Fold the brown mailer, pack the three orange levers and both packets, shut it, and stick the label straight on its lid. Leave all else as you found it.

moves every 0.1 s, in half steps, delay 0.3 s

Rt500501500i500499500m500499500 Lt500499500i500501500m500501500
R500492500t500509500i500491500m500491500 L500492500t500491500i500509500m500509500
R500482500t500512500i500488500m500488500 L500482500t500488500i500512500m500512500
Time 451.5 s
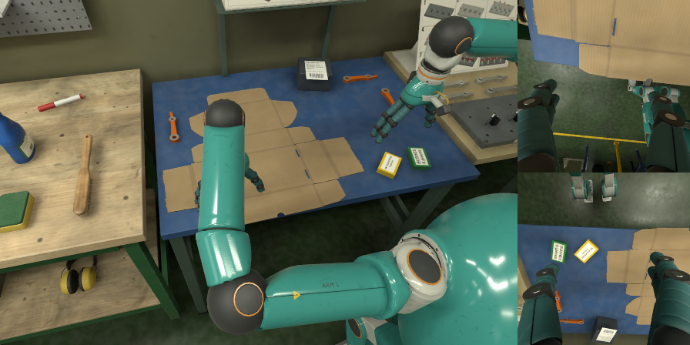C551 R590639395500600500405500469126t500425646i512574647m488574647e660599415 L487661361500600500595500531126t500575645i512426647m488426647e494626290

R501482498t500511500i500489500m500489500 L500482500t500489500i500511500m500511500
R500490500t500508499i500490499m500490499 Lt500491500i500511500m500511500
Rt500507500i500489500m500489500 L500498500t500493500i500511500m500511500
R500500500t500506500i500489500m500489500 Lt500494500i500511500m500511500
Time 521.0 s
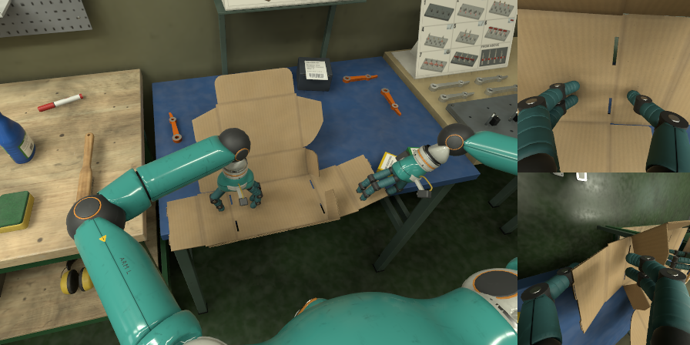C551 R577674374444583495421445474063t500459645i512539647m488539647e665617328 L488689372501600501403501475069t500543645i512458646m488454646e430630325

R421464482503502482500
R416472481503502480500t500502500
R413480481504502478500
R412486483505502481500
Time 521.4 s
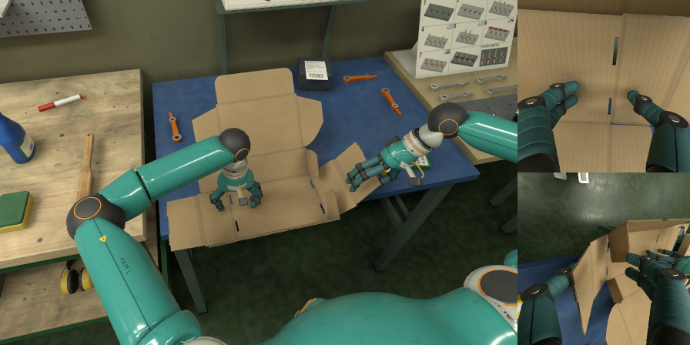C551 R564662370453588497415454474064t500458645i512539647m488539647e656618342 L488689372501600501403501475069t500543645i512458646m488454646e430630325

R411496482505502481500t500503500e392486568
R416504481505502481500e391486557
R449504488504502488500e430494532
R482502497e475498509
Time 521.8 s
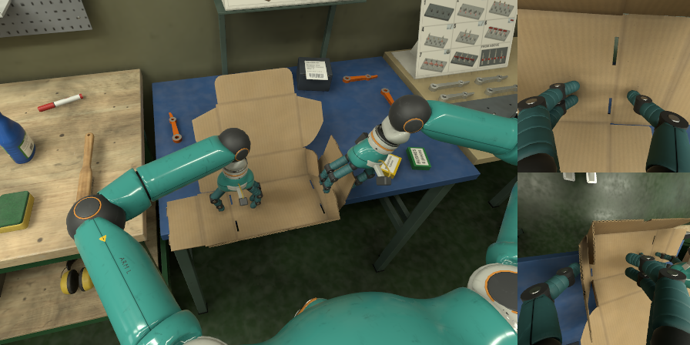C551 R546658366467595500409469473064t500459645i512539647m488539647e634618359 L488689372501600501403501475069t500543645i512458646m488454646e430630325

R499502502e500500500
R500502503499500502500e504498498
R499502502e503502500
hold
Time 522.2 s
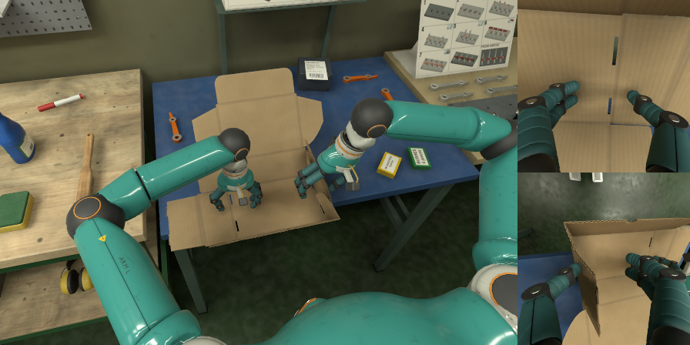C551 R537658363475597503406477474063t500459645i512539647m488539647e625617363 L488689372501600501403501475070t500543645i512458646m488454646e430630325

hold
R501462506t500501500i500496500m500496500
R504424508500498500500i500489500m500488500
R503416512501490498500t500506500i500496500m500496500
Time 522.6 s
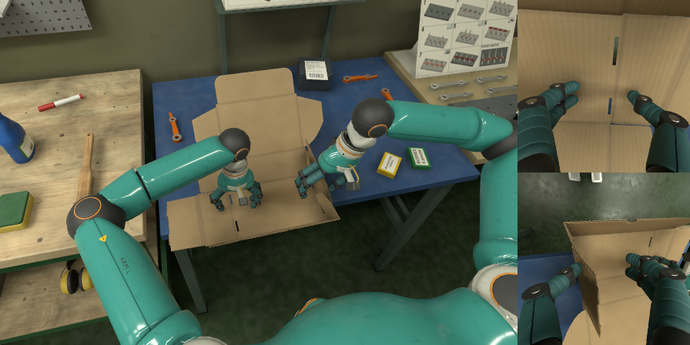C551 R537658363475597502407476474062t500460645i512539647m488539647e625617363 L488689372501600501403501475070t500543645i512458646m488454646e430630325

R501432518501478496500
R496464525505460494500t500509499i500498499m500498499
R492494530506448492500t500508499i500496499m500496499e475500509
R491510531507442490500t500508499i500494499m500494499
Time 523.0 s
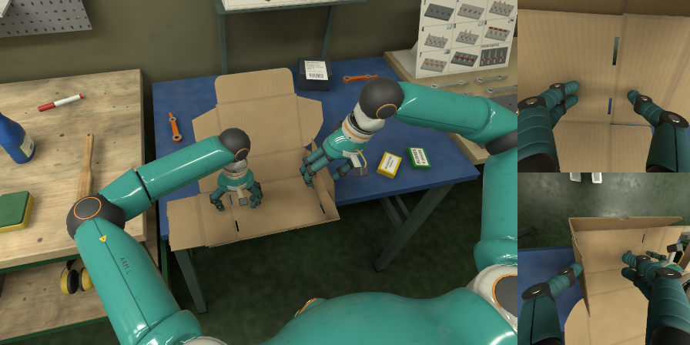C551 R538646365475597502407476471055t500460645i512533647m488532647e624612362 L488689372501600501403501475070t500543645i512458646m488454646e430630325

R493512532507442490500t500501500i500499500m500499500
R493512532507440490500t500510498i500492499m500492499
R491514531507440490500t500500501i500498501m500499501
R491520528506440492500t500507499i500495499m500495499e476496505
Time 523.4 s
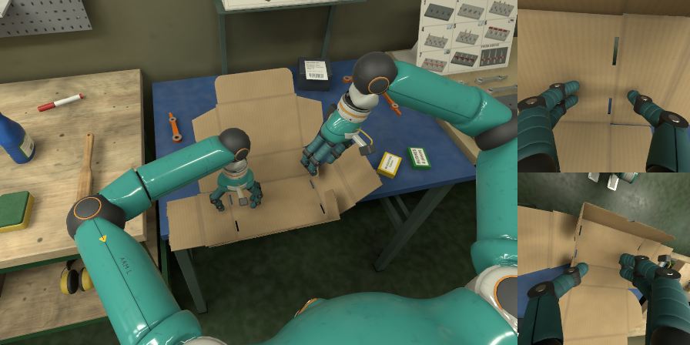C551 R537642371481598497425484435041t500471645i512530646m488530646e617612365 L488689372501600501403501475070t500543645i512458646m488454646e430630325

R492530527508442493500t500496502i500502501m500502501e484488501
R494546521509442492500
R495564514509440492500i500502501m500502501
R496574512507440490500
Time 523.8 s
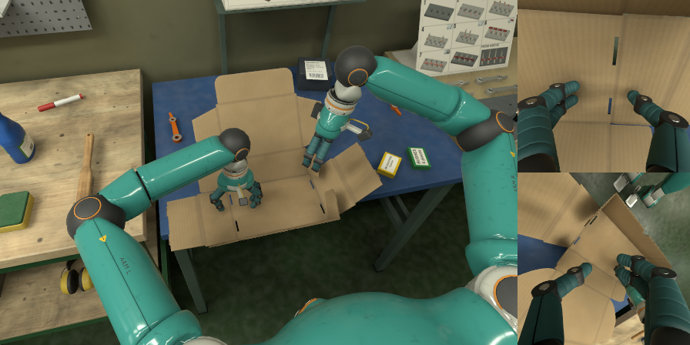C551 R536646377489599495460491409034t500475644i512526646m488526646e611612366 L488689372501600501403501475070t500543645i512458646m488454646e430630325

R495574509506444492500t500499500
R497582508506452492500
R498588506506462495500
R499592504504478498500e503540502
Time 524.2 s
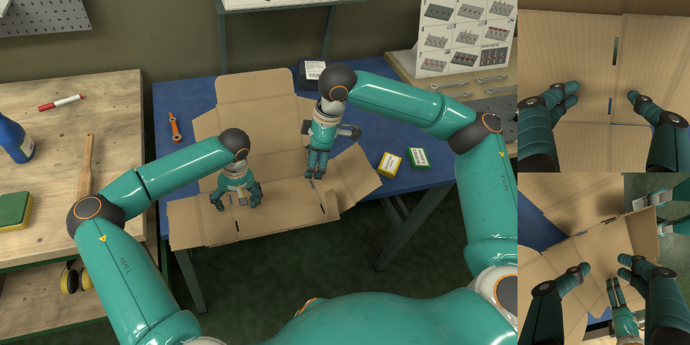C551 R535657380496600497497497400039t500472646i512528647m488528647e609617367 L488689372501600501403501475070t500543645i512458646m488454646e430630325

R498590503e504538501
R499572502
R499554502
R499544502
